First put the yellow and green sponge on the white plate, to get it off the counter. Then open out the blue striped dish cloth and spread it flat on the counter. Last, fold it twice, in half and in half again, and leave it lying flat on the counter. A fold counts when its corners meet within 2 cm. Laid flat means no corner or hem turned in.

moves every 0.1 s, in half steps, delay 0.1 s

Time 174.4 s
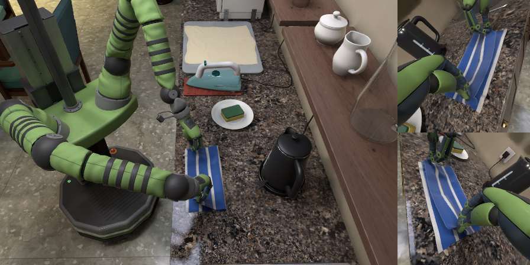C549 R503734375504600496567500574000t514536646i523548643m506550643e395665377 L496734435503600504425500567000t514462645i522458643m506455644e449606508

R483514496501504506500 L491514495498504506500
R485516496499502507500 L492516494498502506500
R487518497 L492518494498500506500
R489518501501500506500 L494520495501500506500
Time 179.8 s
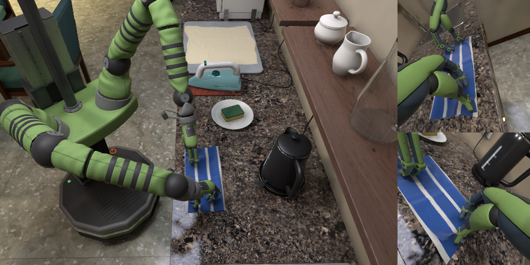C549 R506741375498600499587502550043t515512647i523569644m506570644e395664378 L493741430500600503466497594042t515488647i523430644m506430644e462612512

L499506502
R500504503 L497506500
hold
L497504500
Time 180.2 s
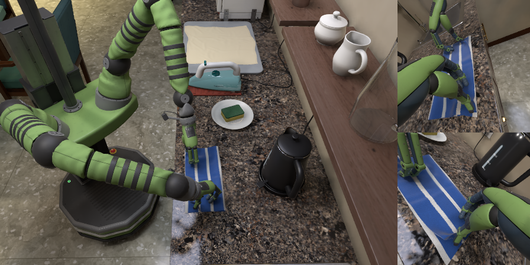C549 R506741376498600499587502550043t515512646i523569644m506570644e396664378 L493741430500600503466497594043t515488646i523430644m506430644e464613512

hold
Lt501500500
Rt501501500
hold
hold
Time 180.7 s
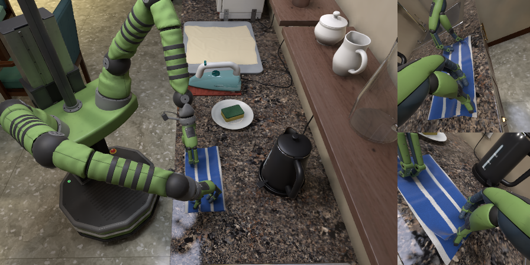C549 R506742376498600499587502550043t515511646i523569644m506570644e396664379 L493742430500600503466497594043t514488646i523430644m506430644e464613512

R497500500501500498500t501502500 L499504502497500500500
R497500500501500496500t501500500i500502500m500502500 L497504503t502501500i500499500m500499500
R496502499 L499504504496500499500
Rt500498500i500502500 L496504505t502503500i500498500m500498500
R493502499501500498500t500497500i500502500m500502500 L496504505
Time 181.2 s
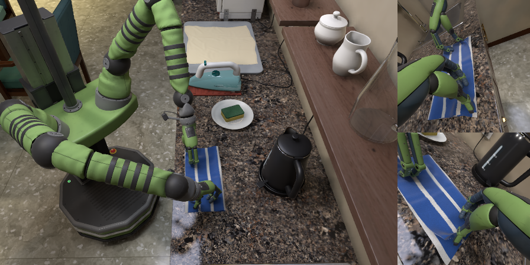C549 R506742376499600499587501550044t515512646i523571644m506571644e395664378 L493742430500600502466498594044t515488646i523430644m506430644e465614513

R491502498t500496500 L498504506t501505500i500498500m500498500
Rt500494499i500503500m500503500 L498504506i500498500m500498500
R493502496501500498500 L498504506497500500500t501505499i500498500m500498500
R494502498t500494499i500504500m500503500 L496504507t501505499i500498500m500498500
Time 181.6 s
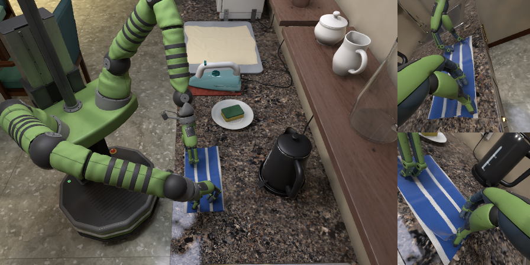C549 R505742376500600500587500550050t515508646i523573644m507573644e394664377 L493741431500600501466499594049t515491646i523427644m506427644e466614515

R494502498t500494499
R494502498 Lt500504499
Lt500504499
L497506503
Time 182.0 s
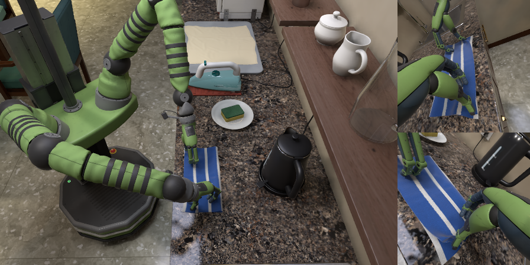C549 R505742375500600500587500550058t516504645i523576644m507576644e394664377 L493741431500600500466500594052t516492646i523426644m506426644e468615517

Lt500505499
Rt499499500
hold
R497496500t499500500 L497500503t499504499
R497488500 L497494503
R496482499501500498500i500499500m500499500 L501482498497502497500t500499500i500501500m500501500
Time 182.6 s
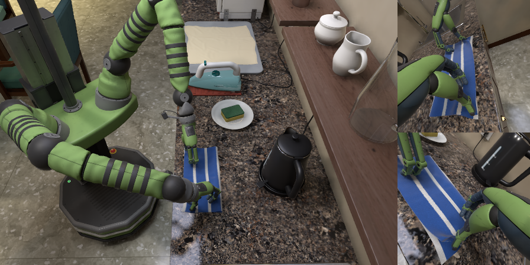C549 R505742375500600500587500550059t515503645i523577644m507576644e393664376 L493741431500600500466500594053t515493646i523425644m506426644e468615517

R493476502501500496500t500505501i500495499m499497499 L506468489494504498500t500492501i499505499m500503499
R492474504502500494500t500510502i499493499m499496499 L512458479490508497500t500487502i499507499m500504499
R490472502504500493500t500504501i500497500m500497500 L517454470488510495500t500497500i500504500m500505500
R490474500504500493500t500503499i500497500m500496500 L519458464488512495500t500498500i501503501m500504501
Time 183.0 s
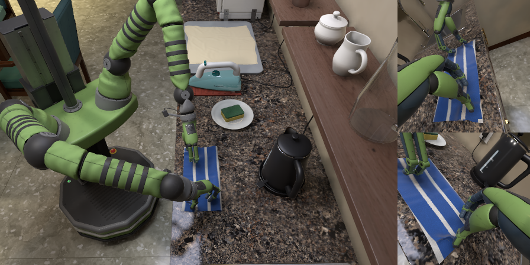C549 R504738375502600501587498550048t515509647i523571643m506573643e392662376 L494737429501600497469503595040t515485647i522431643m506429643e466614518

R488478498505500494500t500502499 L523468459487512497500i501503501m500504501
R487480497505500491500i500495500m500495500 L524476452487510497500t500496500i500504500m500505500
R485482496505500491500t500505500i500496500m500495500 L529484449487510497500i499502499m500502499
R484486492505500491500t500505500i500496500m500495500 L534486443487508497500t500492501i499504499m500503499
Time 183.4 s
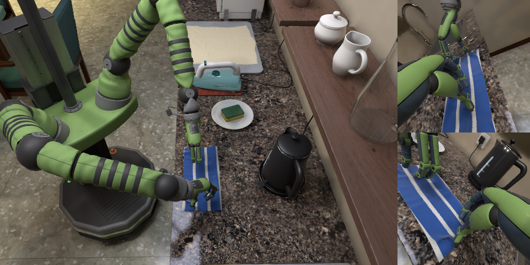C549 R503735375506600503587493550041t515513646i523568644m506568644e388660374 L498732422502600491475510596034t515484647i523435644m506434644e468615520

R479488488505500491500t500505500i500495500m500495500 L537486437485510496500t500497500i500503500m500503500
R477490484505500491500t500505500m500495500 L540490432484508497500t500496500i501503501m500504501
R476490482505500491500t500505500i500496500m500495500 L543490429484510497500i501503500m500504500
R476492482506500492500t500505500i500495500m500495500 L543492429484508497500t500497499i500504500m500505500
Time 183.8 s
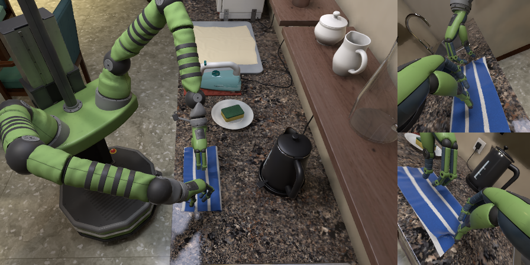C549 R500733373511599506586488549028t515520647i523562644m506562644e383659370 L504731412503599483480517596026t515479647i523438644m506438644e475620518

R478496482505500494500t500505500m500495500 L540494427485510496500t500498500i499502499m500501499e549552473
R480498483504500495500t500505500i500495500m500495500 L536496428487508497500t500493500i499504499m500502499e547556474
Rt500501500i500499500m501500500 L536496431487508497500t500497500i500503500m500503500e546556473
Rt500506500i500497499m500499499 L532496433487508497500t500497500m500504501e540552471
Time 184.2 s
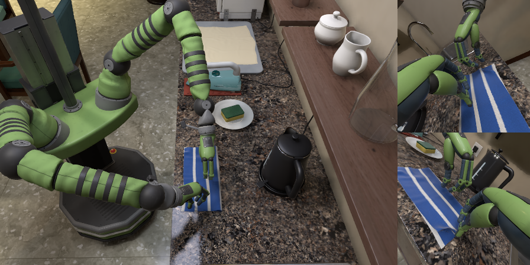C549 R498733370515599508586483549016t515525647i523557644m506556644e379659366 L511730400504597476485525596017t515474647i523442643m506441643e482628514

Rt500502500i500498500m500499500 L527498436488506498500i501502501
Rt500503500i500498500 L518504440491506498500t500497500i500501500m500500499
Rt500508500i499495499m500496500 L511512442t499500500m500501500
Rt500499500i500499500m500499500 L505518447t500498500i499501500m500502500
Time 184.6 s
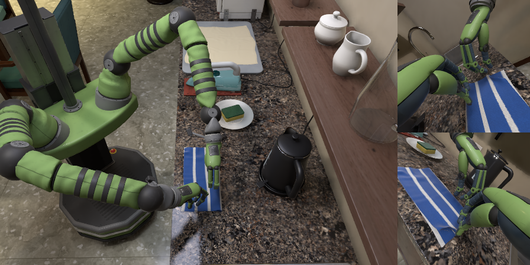C549 R497733370515599508586483549012t515529647i523555643m506555644e378659366 L515730389503595470489530595012t515472647i523445643m506444643e487635509

L499522448t500494500i499504499m500503500
Ri501502501 L496518458t500501500i500501501m499500500
L496512473m500499500
Li501498501
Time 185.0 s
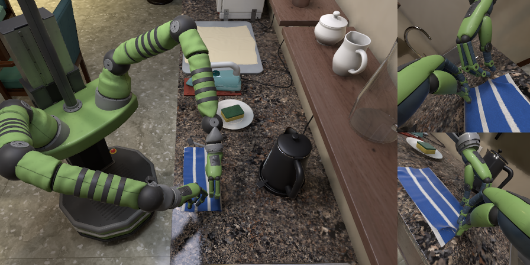C549 R497733370515599508586483549011t515528647i523554644m506554643e378659366 L516734381503595470489530595009t515470647i523446644m506446644e488639501

L497500497
hold
hold
R499502502501494498500t500499500i500502500m500502500 L500502500
R499506504503488497500t500497500i500503500m500503500 L504506498
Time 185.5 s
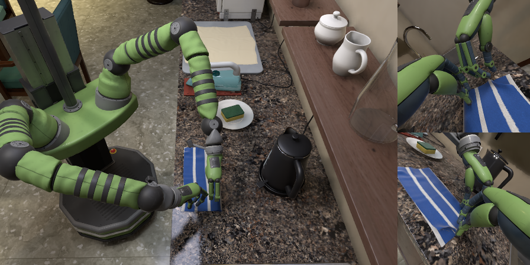C549 R497733370515599508586483549012t515528647i523554644m506554643e378659366 L516734380504595470489531595012t515472647i523445644m506445644e488640500

R501510506504482495500m500503500 L505508497
R501512508505480494500t500497500i500503500m500503500 L507510495
R501512508505476494500t500497500i500503500m500503500 L504512495
R501514508505476494500t500497500 L504512495
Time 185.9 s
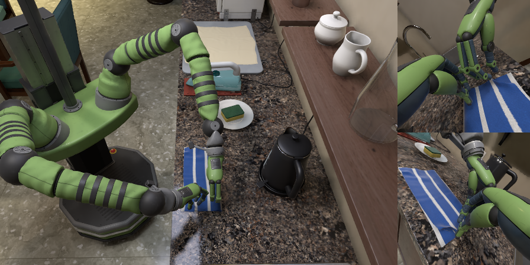C549 R498734371516598512580480556019t515525647i523558644m506558643e379664364 L517736380504595470489531595012t515472647i523445644m506445644e488641499

R501514508504476493500t500497500i500503500m500503500 L503514497
R501514508505476494500t500497500 L503514500
R498512509504478495500t500497500i500502500m500502500 L502516501
R499510507504480495500 L502516501
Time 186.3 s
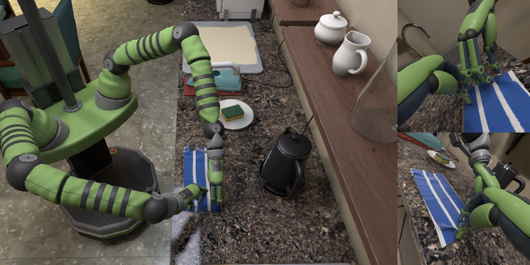C549 R498737372518597516571476566025t515521647i523561644m506561644e381671363 L517738379504595470489531595012t515472647i523445644m506445644e490643498

Rm500501500 L499518502
R499504504 L499514502
R501500506 L497510500
R501500511
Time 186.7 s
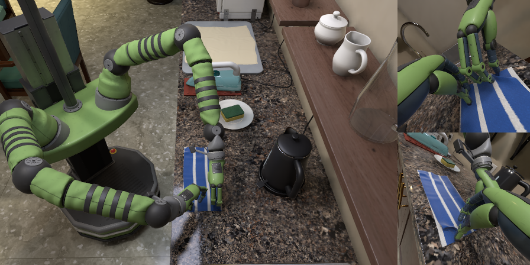C549 R498738373518597519566474570028t515520647i523562644m506562644e383675363 L518741379504595470489531595012t515472647i523445644m506445644e491646499

R501500514
R503500515 L499504502
R503498515
R503498515
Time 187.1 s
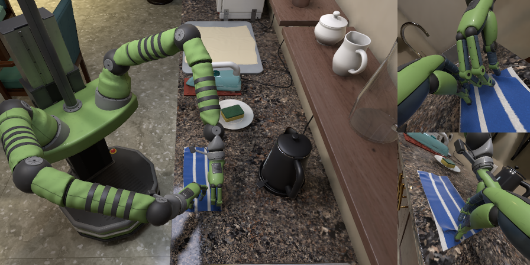C549 R499738375518597519566474570028t515520647i523562644m506562644e383675364 L518741379504595470489531595012t515472647i523445644m506445644e491646498

R503498515 Lt500501499
R503498515
hold
L497502500t500503500
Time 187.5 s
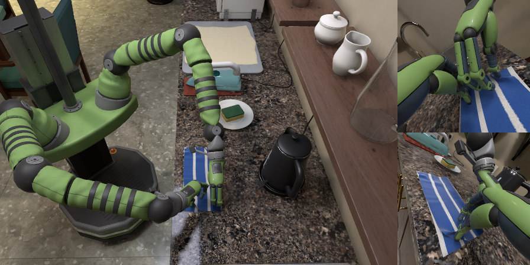C549 R500738377518597519566474570028t515520647i523562644m506562644e384674364 L518741379504595470489530595010t515470646i523445644m506445644e491646498

R499500504
R499502502 Lt500504500
R499506502 Lt500504500
R499506502
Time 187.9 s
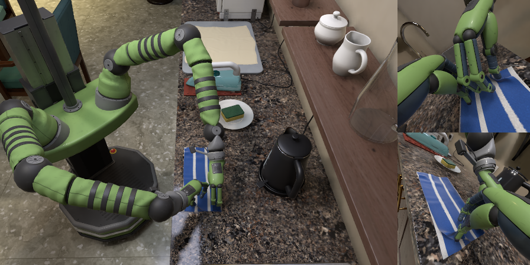C549 R500739378518597519566474570028t515520647i523562644m506562644e384674364 L518741379504595470489531595011t515471646i523445644m506445644e491646498

R499506502 Lt500504500
R497504500
Lt500504500
hold
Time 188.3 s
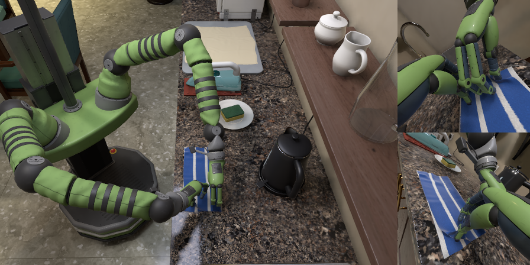C549 R500740378518597519566474570028t515520647i523562644m506562644e384675364 L518741379504595470489531595012t515472646i523445644m506445644e491646498

R499500502 Lt500504500
hold
Lt500505500
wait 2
L497506503
hold
Rt500499500
R496500502
R494500501 L499506502
R490500500
R487500497t500499500
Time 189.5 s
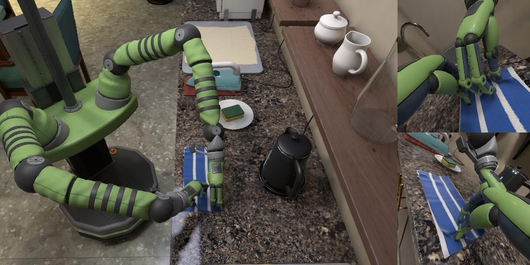C549 R500740378518597519566474570028t515520647i523562644m506562644e384675364 L518741379504595469489531595012t515472646i523445644m506445644e491646499

R485500496
R487500494
R485500493
R485500493
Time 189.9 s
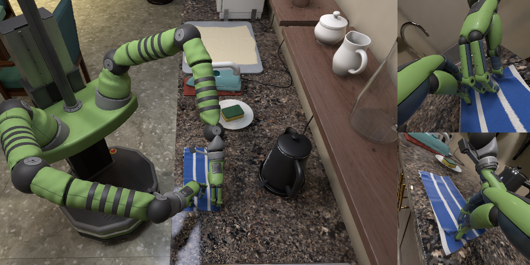C549 R498740377518597519566474570027t515520647i523562644m506562644e382674363 L518741379504595470489531595012t515472646i523445644m506445644e491646498

R484500494t500497499
R484500494
R484500494
R482500493
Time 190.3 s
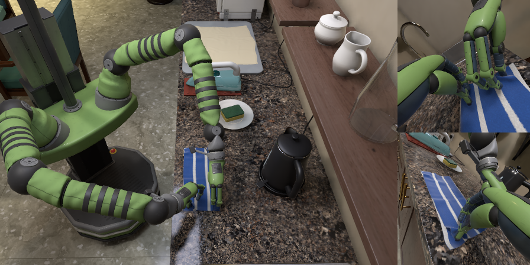C549 R496740376518597519566474570026t515521647i523562644m506562644e380674362 L518741379504595470489531595012t515472646i523445644m506445644e491646498

R485500493t500495499
R485500493
R487500494 Lt500505499
R487500497t501494499
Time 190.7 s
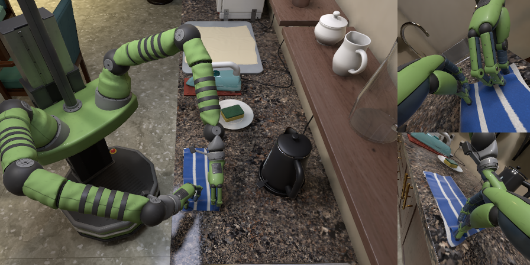C549 R494740375518597519566474570026t515522647i523562644m506562644e378673361 L518741379504595470489531595012t515472646i523445644m506445644e491646498

R487498497
Rt501493499
hold
Rt500493499
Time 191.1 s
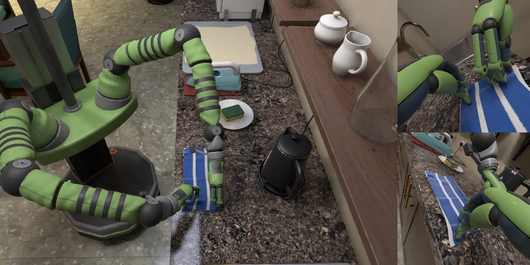C549 R492740375518597519566474570026t515521647i523562644m506562644e377673360 L518741379504595470489531595012t515472646i523445644m506445644e491646498

R497500500
Rt500493499 Lt500506499
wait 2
Lt500507500
hold
Rt500495499
L497500503
L496492507t500506499
Rt500496499 L501482521
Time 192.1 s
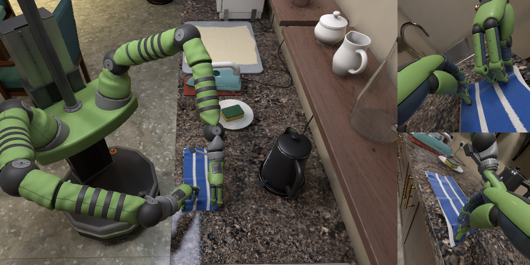C549 R492740375518597519566474570029t515519647i523562644m506562644e377673360 L518741379504595470489531595013t515473646i523445644m506445644e491646498

L502474535
L499470546t499503499
L489474548500498500500t499499500
L476482545500492500500t499498500
